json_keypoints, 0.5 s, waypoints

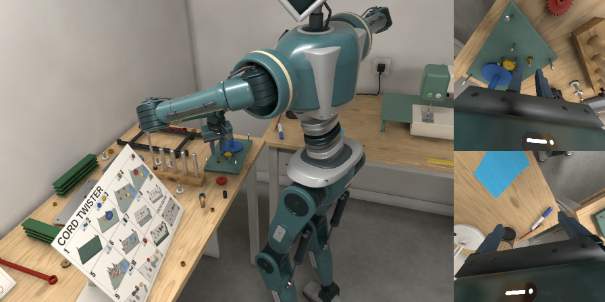R 273 -332 149, 0 0 -100, 0 100 0, 110. L 367 108 79, 18 -10 -98, 49 87 0, 25. Base. Camera -526 931 869, 60 -58 -55, -73 -68 -7
{"right": {"points": [273.4, -331.9, 269.5, 273.4, -396.8, 149.4, 273.5, -266.8, 149.5]}, "left": {"points": [345.5, 119.4, 196.3, 377.9, 127.3, 78.9, 355.6, 87.8, 78.8]}, "base": [0.0, 0.0, 0.000]}

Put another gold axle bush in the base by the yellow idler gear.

{"right": {"points": [273.3, -331.9, 269.5, 273.3, -396.8, 149.5, 273.4, -266.8, 149.6]}, "left": {"points": [231.3, 250.8, 199.2, 237.4, 272.9, 79.2, 235.1, 227.6, 79.4]}}
